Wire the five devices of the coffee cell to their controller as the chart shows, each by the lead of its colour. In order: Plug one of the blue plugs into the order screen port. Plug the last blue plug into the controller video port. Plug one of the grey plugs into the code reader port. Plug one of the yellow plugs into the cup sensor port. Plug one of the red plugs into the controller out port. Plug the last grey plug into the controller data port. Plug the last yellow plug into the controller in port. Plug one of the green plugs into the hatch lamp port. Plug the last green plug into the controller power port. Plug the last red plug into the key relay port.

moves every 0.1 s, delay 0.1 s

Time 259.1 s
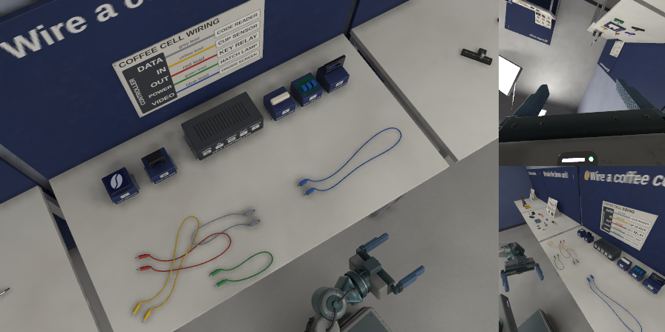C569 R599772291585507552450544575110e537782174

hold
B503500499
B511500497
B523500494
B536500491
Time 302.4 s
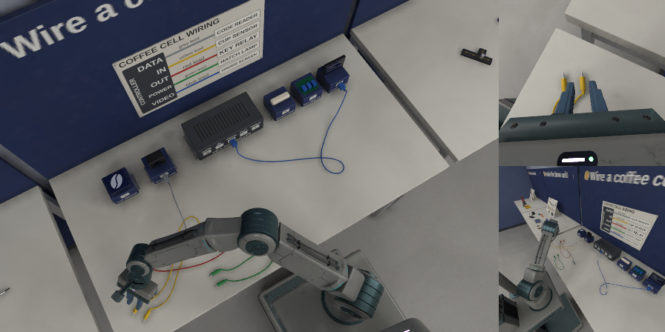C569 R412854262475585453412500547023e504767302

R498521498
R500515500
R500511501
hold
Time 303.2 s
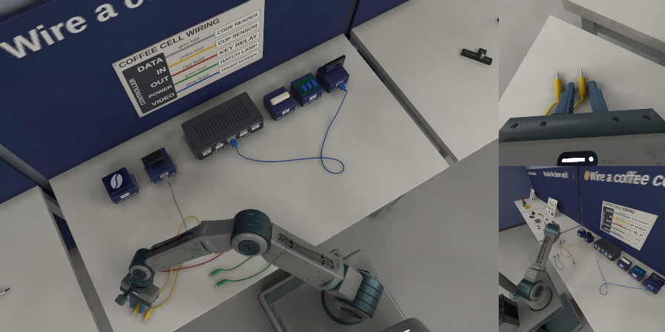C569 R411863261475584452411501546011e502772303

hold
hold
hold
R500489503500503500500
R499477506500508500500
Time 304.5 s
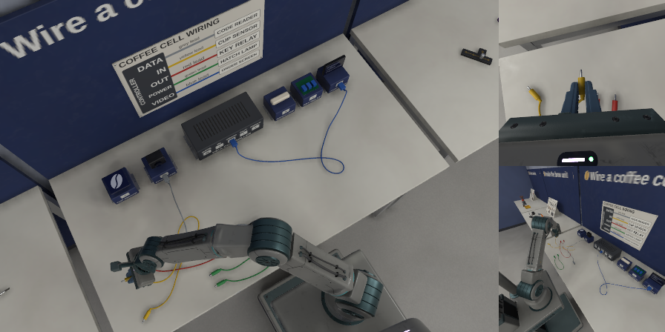C569 R407845290449585489480501598010e513751291

R497500545501534500500
R497501545500534500500
R497502545500533499500
R497504546500533499500e482516467
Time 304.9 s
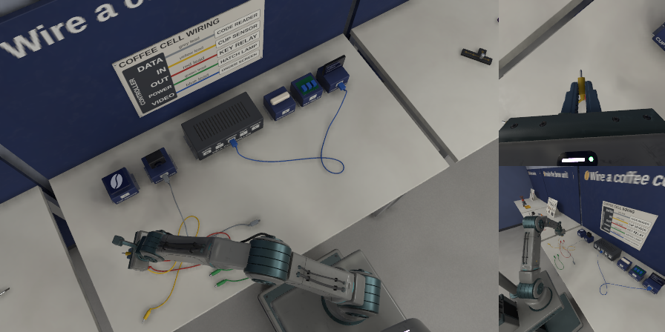C569 R406846307449585511523501597010e510752280

R496505545500534499500e478522468
R495506543501534500500
R495508543501534500500
R495510541500533500500
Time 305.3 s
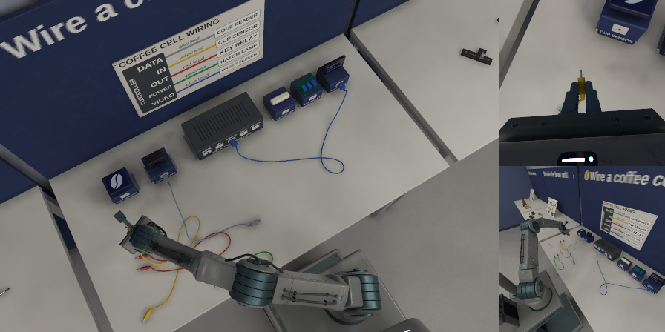C569 R405848325461585534566501575010e500763269

R493512536500528499500
R492513529500522499500
R493512522500513500500
R494510515
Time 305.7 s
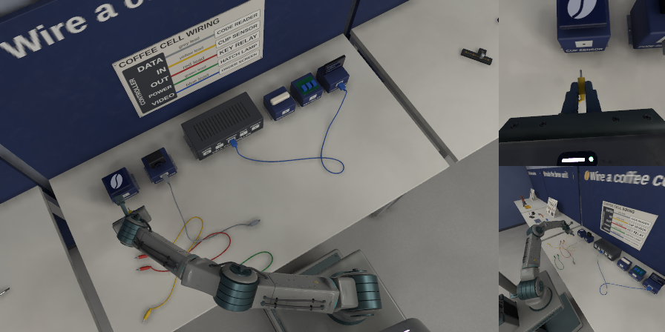C569 R402853338474586544586500550010e491779271

R496505508
R498502503
hold
hold
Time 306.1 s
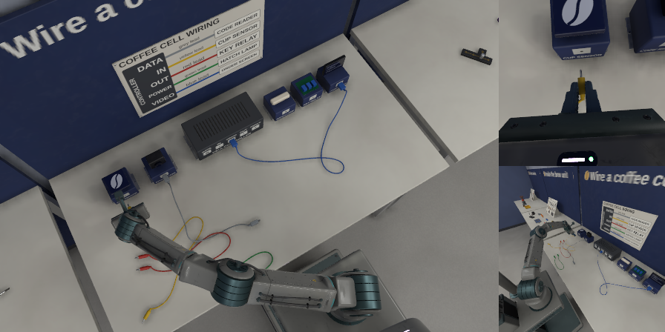C569 R401854340474586544587500550010e491781273

hold
R501501508
R502501517501500500500
R499501519
R496500513500500500500
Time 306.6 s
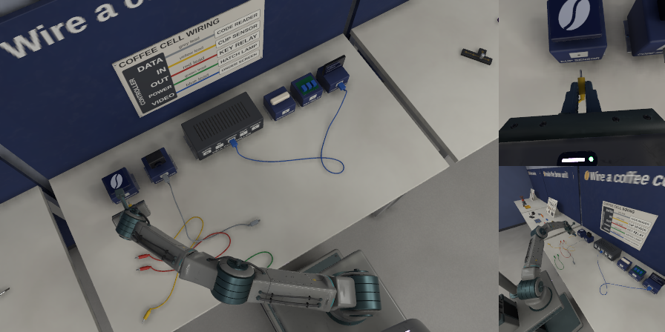C569 R401855344474586545587500550010e490782276

R495500508
R496500507
R497499505
R497500506
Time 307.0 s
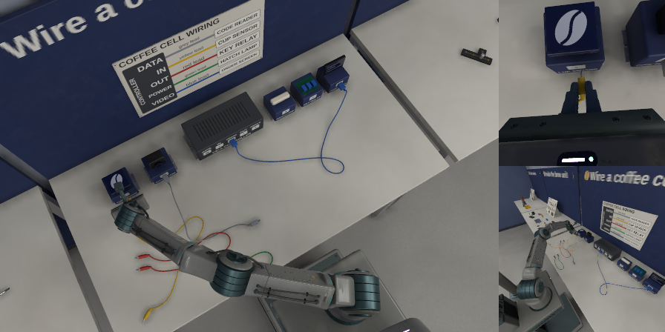C569 R399855348474586545587500550010e489785280

R496500507501500501500
R493501511503500501500
R492501514503500502500
R491501515503499503500
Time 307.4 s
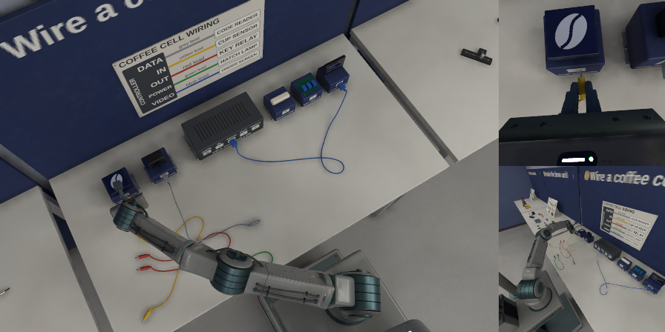C569 R399855348476586545587499549010e489788281

R491500518
R491500519
R493501516
R496500511503500502500
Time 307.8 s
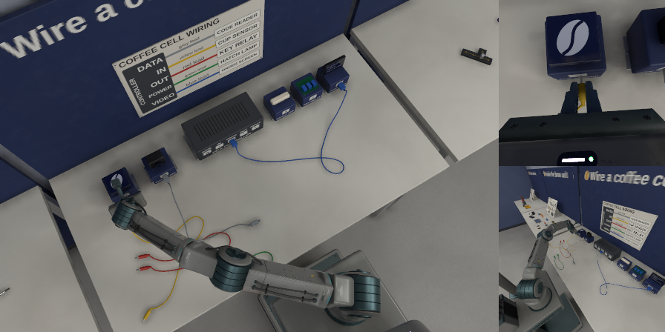C569 R397855351474585545587500550011e488789284

hold
R497499509
R497499509
hold
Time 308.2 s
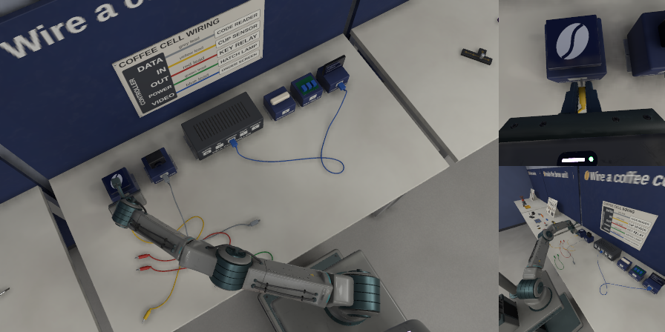C569 R397855352474585546587500550011e488790284

R498499507501500501500
R500499502496500498500
R504499496491500494500
R506499492492500495500
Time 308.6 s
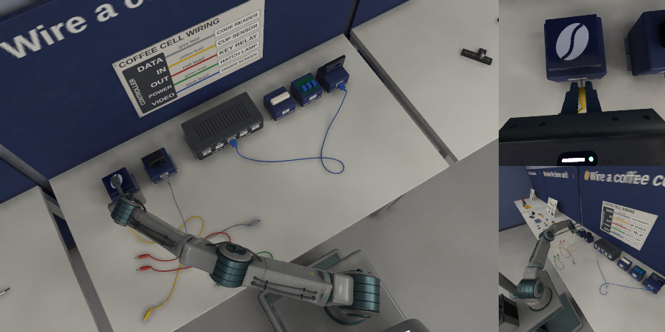C569 R398855351479590539587500549011e489791288

R506499488
R504499484
R504499485
R503500491
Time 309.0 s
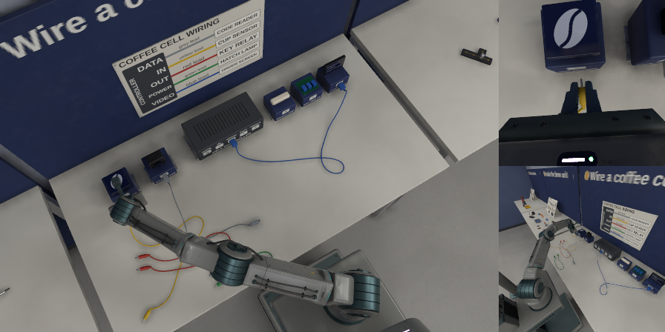C569 R399855346479590537587500550011e489787284

hold
R501500501
R501500502
R501500502
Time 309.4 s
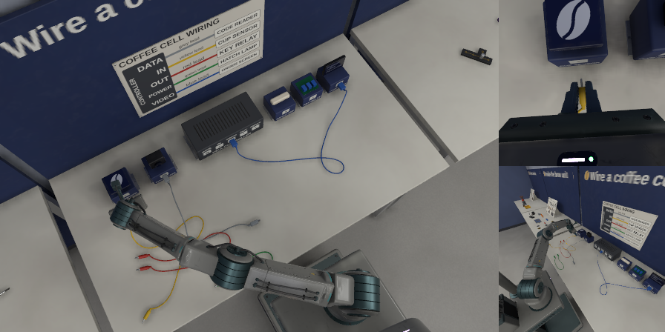C569 R400855345479590537587500550011e489786283

R497500507499500499500
R493500511
R492501512
R494500509
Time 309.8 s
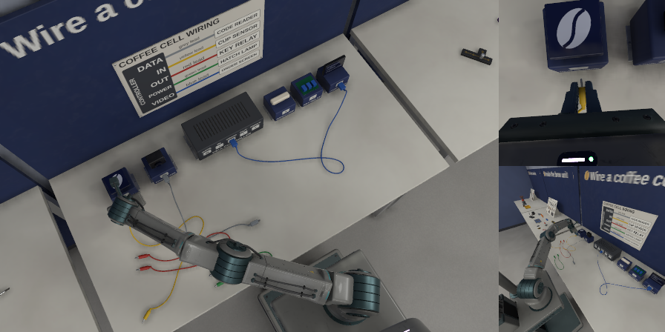C569 R397855349480591536587499550011e488793289

R496499507
R497500507
R497500505
R496500505
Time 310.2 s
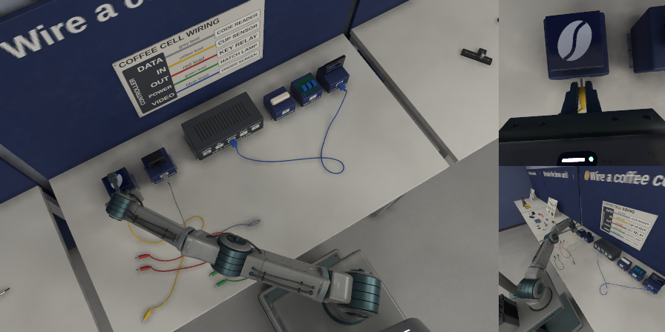C569 R396855351480591536587499550011e488798294

R495500509501500501500
R495500512502500502500
R496500512503500502500e501524518
R495500513e503525517
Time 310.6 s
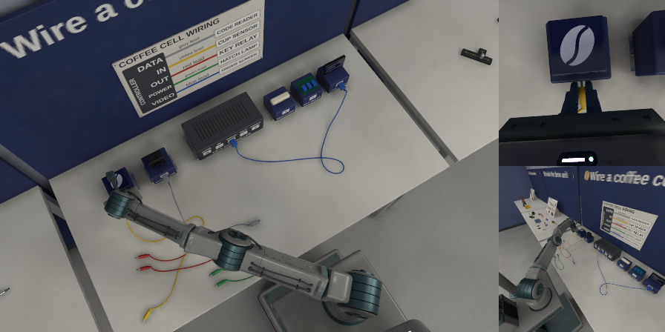C569 R395855352480591536587499550011e488806299

R495500514503500503500e503520515
R495500514
R499502501500500500500e500498499 B500500500
hold
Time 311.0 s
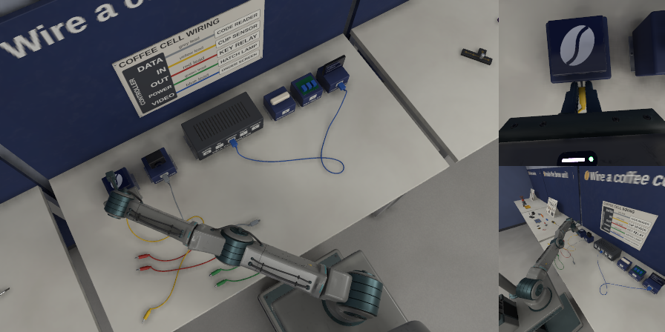C569 R395855352481592535587499550011e489810302

hold
hold
R499502502
R499501501e499487493
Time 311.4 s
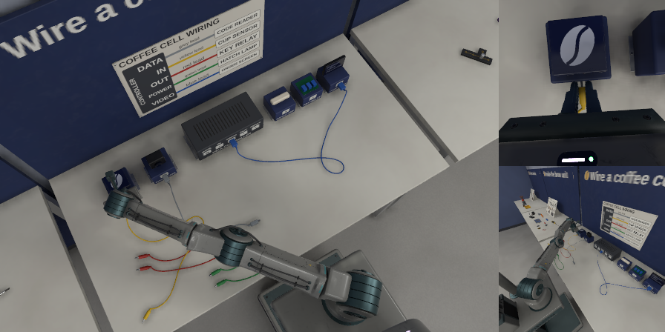C569 R395855352480591536587499550011e489809301

R500501501e498481491
R500501500e500483491
hold
hold
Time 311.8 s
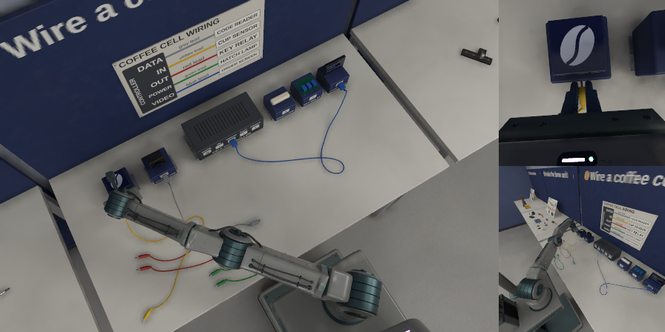C569 R395855352480591536587499550011e488803298

hold
R500501499500500500510
hold
hold
R501499501
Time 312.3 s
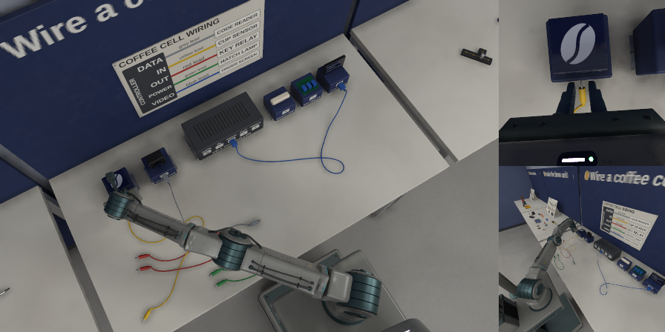C569 R395855351480591536587499550021e488803297

hold
R503499495
R507501489500500501500
R508499488
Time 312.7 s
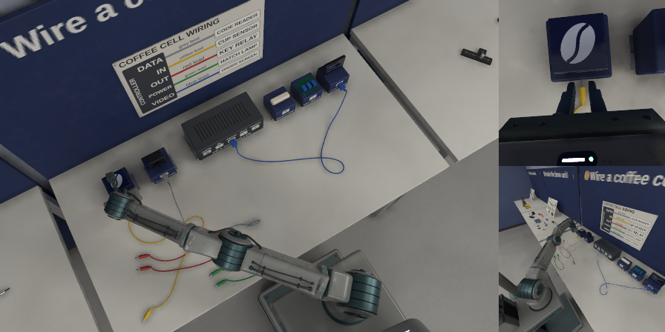C569 R396855350480591536587499550021e489795293

hold
hold
R500500500500500500479
hold
